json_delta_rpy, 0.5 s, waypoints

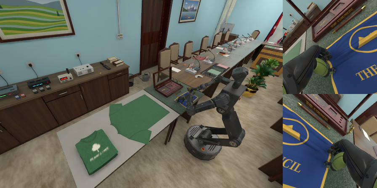R 477 -146 15, 1 0 -100, 100 1 1, 33, tips 15 23 124, 21 71 126, 4 71 125, -13 71 122, -28 73 109. L 476 169 15, 1 0 -100, -100 -1 -1, 35, tips 15 -23 124, 21 -73 125, 4 -73 125, -13 -71 122, -28 -73 110. Base. Camera -81 1468 1147, 58 -53 -62, -66 -75 4

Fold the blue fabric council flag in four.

{"right": {"position": {"x": -5.4, "y": 0.1, "z": -3.1}, "rotation": {"roll": -0.1, "pitch": 0.1, "yaw": 0.0}, "grip": 0.22, "thumb": {"thumb_x": 0.0, "thumb_y": 5.2, "thumb_z": -0.1}, "index": {"index_x": 0.0, "index_y": -8.6, "index_z": -0.5}, "middle": {"middle_x": 0.3, "middle_y": -7.5, "middle_z": 0.4}, "ring": {"ring_x": 0.0, "ring_y": -7.5, "ring_z": 0.0}, "little": {"little_x": -0.1, "little_y": -7.5, "little_z": 0.0}}, "left": {"position": {"x": -6.4, "y": 0.7, "z": -3.2}, "rotation": {"roll": 0.1, "pitch": 0.1, "yaw": 0.0}, "thumb": {"thumb_x": -1.0, "thumb_y": 2.3, "thumb_z": 1.1}, "index": {"index_x": -0.1, "index_y": 2.5, "index_z": 0.0}, "middle": {"middle_x": 0.0, "middle_y": 1.7, "middle_z": 0.4}, "ring": {"ring_x": 0.0, "ring_y": -0.1, "ring_z": 0.0}, "little": {"little_x": 0.0, "little_y": -0.4, "little_z": 0.0}}}
